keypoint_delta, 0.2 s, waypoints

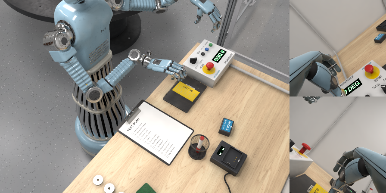R 164 1098 933, 54 80 -27, 71 -60 -37, 53, tips 16 54 128, 25 124 128, 6 124 127, -12 125 122, -28 127 107. L 306 935 1141, 0 100 0, -81 0 59, 84, tips 16 -39 127, 25 -139 128, 6 -139 127, -11 -140 122, -28 -143 106. Camera 1189, 0 81 59, 100 1 0

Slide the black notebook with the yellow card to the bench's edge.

R528483482459516523481528506t500495500i500504500m500505500r500504500l500505500 L501500500495501503503501497t500500500i500499500m500499500r500500500l500500500
